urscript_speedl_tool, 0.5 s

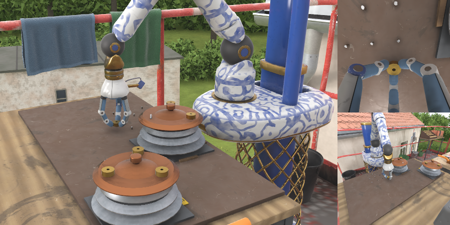R -170 516 1250, 0 100 0, -10 0 -100, 21, tips 0 -19 146, 17 9 146, -16 9 146. Base. Camera 1361, 0 36 93, 100 0 0

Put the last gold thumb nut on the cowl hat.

speedl(in_tool([0.004, 0.003, -0.015, 0.00, 0.00, -0.05]), a=5)
rq_move(243)
set_thumb([0.000, 0.000, 0.000])
set_index([0.000, 0.000, 0.000])
set_middle([0.000, 0.000, 0.000])
set_base([0.000, 0.000, 0.000])
